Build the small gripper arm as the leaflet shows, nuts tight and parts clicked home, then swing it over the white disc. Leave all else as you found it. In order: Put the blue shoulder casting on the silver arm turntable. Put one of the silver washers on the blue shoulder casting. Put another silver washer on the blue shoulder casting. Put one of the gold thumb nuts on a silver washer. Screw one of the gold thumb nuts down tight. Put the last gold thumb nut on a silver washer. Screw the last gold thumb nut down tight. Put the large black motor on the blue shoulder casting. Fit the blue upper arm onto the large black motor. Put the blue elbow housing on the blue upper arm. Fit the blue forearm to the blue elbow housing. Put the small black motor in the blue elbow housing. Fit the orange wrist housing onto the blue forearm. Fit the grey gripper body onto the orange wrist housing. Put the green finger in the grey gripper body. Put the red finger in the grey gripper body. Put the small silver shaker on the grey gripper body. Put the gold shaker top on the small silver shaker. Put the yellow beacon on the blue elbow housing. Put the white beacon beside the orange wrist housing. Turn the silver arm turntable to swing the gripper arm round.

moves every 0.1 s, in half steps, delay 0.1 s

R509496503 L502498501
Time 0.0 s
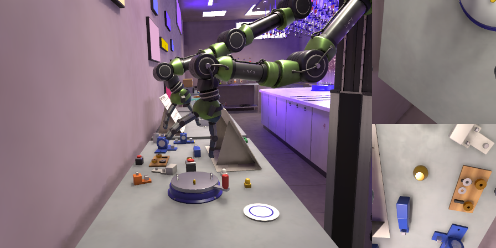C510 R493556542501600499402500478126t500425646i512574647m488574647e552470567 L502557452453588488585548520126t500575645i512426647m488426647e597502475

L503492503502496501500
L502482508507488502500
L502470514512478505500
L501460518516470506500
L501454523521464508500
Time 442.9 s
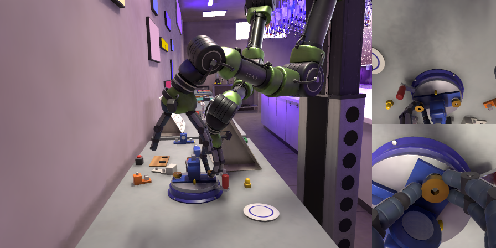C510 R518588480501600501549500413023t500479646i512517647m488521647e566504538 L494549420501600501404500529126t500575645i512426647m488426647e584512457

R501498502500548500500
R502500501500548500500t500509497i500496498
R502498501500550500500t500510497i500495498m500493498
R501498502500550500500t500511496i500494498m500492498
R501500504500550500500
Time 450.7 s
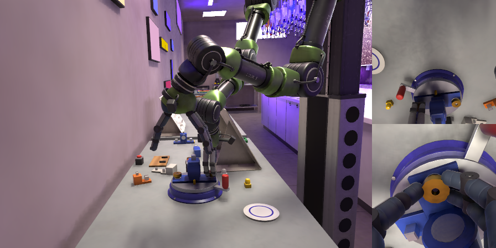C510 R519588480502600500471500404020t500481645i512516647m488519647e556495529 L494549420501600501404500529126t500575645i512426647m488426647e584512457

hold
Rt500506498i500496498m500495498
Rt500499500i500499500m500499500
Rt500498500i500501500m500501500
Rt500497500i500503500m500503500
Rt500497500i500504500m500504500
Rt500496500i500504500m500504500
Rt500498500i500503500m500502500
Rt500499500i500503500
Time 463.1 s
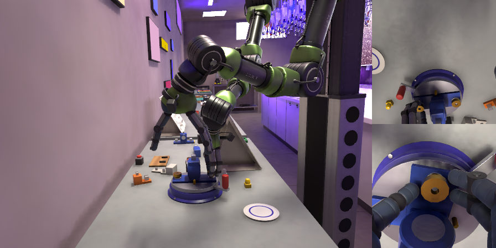C510 R518588480501600501530501405031t500475646i512523647m488524647e563501534 L494549420501600501404500529126t500575645i512426647m488426647e584512457

R501498502498450501500
R501498502498460501500
R501498502499474502500
hold
R501498502500496500500
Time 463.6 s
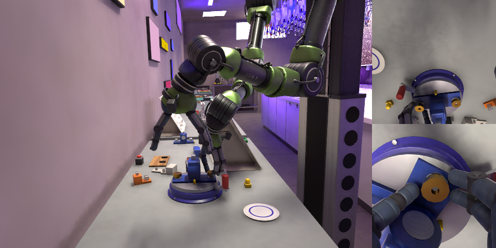C510 R518587480501600501553500415031t500475646i512523647m488524647e566504538 L494549420501600501404500529126t500575645i512426647m488426647e584511457

hold
hold
Rt500504500i500495500m500495500
Rt500505500i500494500
Rt500505500m500495500
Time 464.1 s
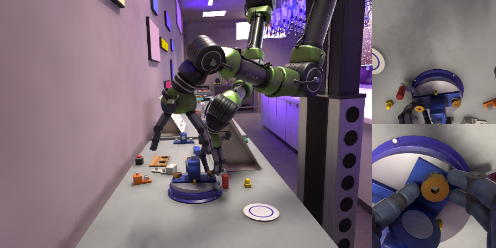C510 R518587480501600501553500415026t500478646i512520647m488521647e566504538 L493549420501600501404500529126t500575645i512426647m488426647e584511457

Rt500505500i500494500m500494500
R503500503500502500500t500502499i500498499m500498499
R503500503500516500500t500506498i500495498m500495498
R503500503500532500500t500510496i500492497m500493497
R501498504500544500500t500511496i500492497m500491497
R501498504500548500500i500492497
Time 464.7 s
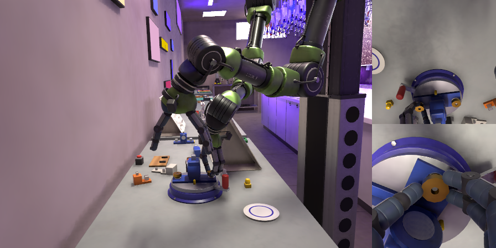C510 R518588480501600501544500410021t500481645i512517647m488519646e564503536 L493549420501600501404500529126t500575645i512426647m488426647e584512457

R501498504500550500500
R503498503500550500500
R501496504500550500500
R501498504500550500500
R501498504500550500500
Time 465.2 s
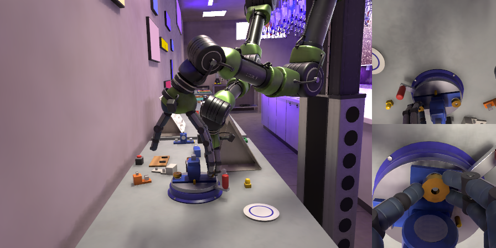C510 R518588480501600500510500401020t500481645i512517646m488519646e560499532 L494549420501600501404500529126t500575645i512426647m488426647e584512457

R501498504500550500500
R503496503500550500500
R503496503500548500500
R503496503500534500500
hold
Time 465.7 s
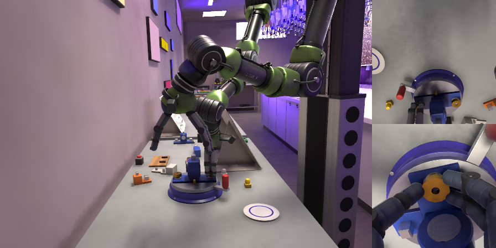C510 R518588480501600500476500403020t500481645i512517646m488519646e556496530 L493549420501600501404500529126t500575645i512426647m488426647e584512457

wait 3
Rt500507498i500494498m500493498
Rt500502499i500498499m500498499
Rt500499500i500501500m500501500
Rt500498500i500502500m500502500
Rt500497500i500503500m500503500
Rt500497500i500503500
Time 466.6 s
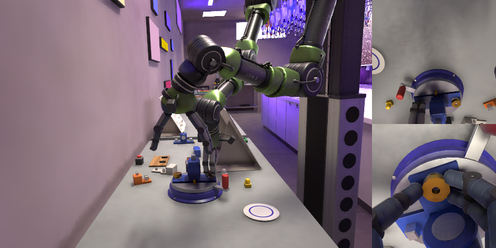C510 R519587480501600500471500404023t500480645i512519647m488521647e556496530 L493549420501600501404500529126t500575645i512426647m488426647e584512457

Rt500498500m500502500
hold
Rt500499500i500502500
hold
R501498504500498500500t500499500
R501498504500484500500
R501500504500470500500
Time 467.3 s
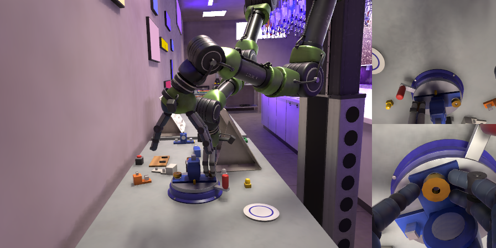C510 R518587480501600500472500404030t500476645i512523647m488523647e556496530 L493549420501600501404500529126t500575645i512426647m488426647e584512457

R503500503500458500500
R503498503500452500500
R503498503500450500500
R501498502500450500500
R501498502500450500500
